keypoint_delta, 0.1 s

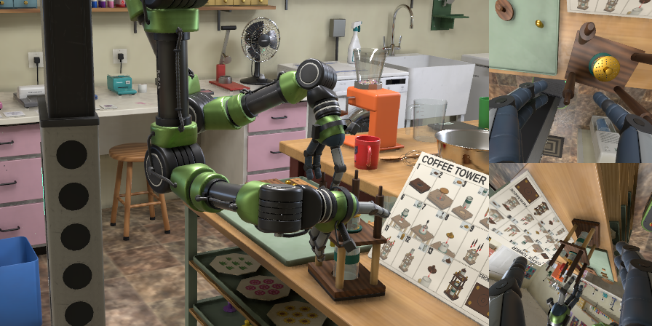R 214 500 1282, 39 62 68, -84 55 -3, 126, tips 0 -75 146, 12 74 147, -12 74 147. L 193 481 1569, -4 100 6, 45 7 -89, 67, tips 0 43 146, 12 -41 147, -12 -41 147. Base. Camera 725, 1 27 96, 100 -2 0

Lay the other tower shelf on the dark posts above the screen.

R500500500500500500500500500 L499463500502501497498500505t500501500i500498500m500498500
